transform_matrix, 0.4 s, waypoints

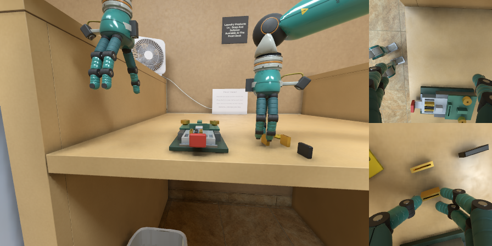R 469 -330 888, -2 1 -100, -77 64 2, 23, tips 0 -21 145, 12 22 147, -12 15 145. L 561 -4 1001, 0 0 -100, 90 -43 0, 126, tips 0 75 145, 12 -74 147, -12 -74 147. Head -18 8. Camera 183 -29 964, 94 -31 -14, -31 -95 0
right matrix: -0.644 -0.765 -0.016 0.469 -0.765 0.644 0.006 -0.330 0.005 0.016 -1.000 0.888; gripper: 0.023; thumb: 0.000 -0.021 0.145; index: 0.012 0.022 0.147; middle: -0.012 0.015 0.145
left matrix: 0.426 0.905 -0.003 0.561 0.905 -0.426 -0.003 -0.004 -0.004 -0.002 -1.000 1.001; gripper: 0.126; thumb: 0.000 0.075 0.145; index: 0.012 -0.074 0.147; middle: -0.012 -0.074 0.147
head: -0.319 0.141

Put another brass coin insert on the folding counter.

right matrix: -0.643 -0.765 -0.016 0.469 -0.765 0.643 0.006 -0.330 0.005 0.016 -1.000 0.888; thumb: 0.000 -0.022 0.145; index: 0.012 0.023 0.147; middle: -0.012 0.016 0.145
left matrix: 0.426 0.905 -0.003 0.561 0.905 -0.426 -0.003 -0.003 -0.004 -0.002 -1.000 1.001
